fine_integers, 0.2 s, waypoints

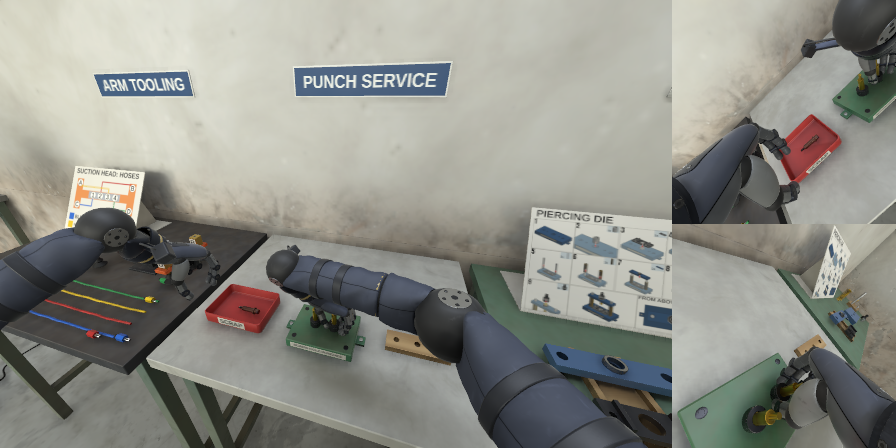R 575 36 47, 0 0 -100, 24 -97 0, 20, tips 14 29 124, 21 64 125, 4 63 125, -13 58 122, -28 60 109. L 556 341 164, 0 0 -100, -93 38 0, 40, tips 15 -19 124, 24 -74 125, 6 -75 126, -10 -40 66, -21 -39 60. Base. Camera 142 5 548, 89 5 -46, 6 -100 0
57475,3582,4727,-31156,-3772,51,1957,1450,2896,12409,2097,6361,12548,372,6344,12513,-1294,5830,12200,-2794,6040,10907,55613,34082,16425,-17544,26050,60,3986,1520,-1947,12396,2384,-7411,12507,645,-7455,12552,-983,-4000,6610,-2109,-3942,5958,0,0,0

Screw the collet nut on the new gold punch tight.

57475,3582,4727,-31167,-3816,54,554,1549,3396,12309,2097,6061,12548,372,6244,12513,-1296,5913,12204,-2789,6036,10908,55557,34132,16444,-17477,26099,71,3958,1530,-1953,12398,2353,-7365,12495,642,-7449,12556,-994,-4076,6544,-2066,-3904,5915,-2,2,-8
